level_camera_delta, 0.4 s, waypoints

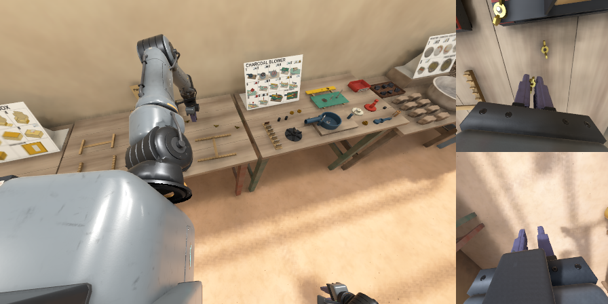R 404 835 -163, 0 100 0, 9 0 -100, 24. L -222 734 718, 0 100 0, 3 0 100, 13. Base. Head 85 58. Camera 1606, 0 85 53, 100 0 0

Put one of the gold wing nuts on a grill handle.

R500500500 L489462481500461499487 B500500500
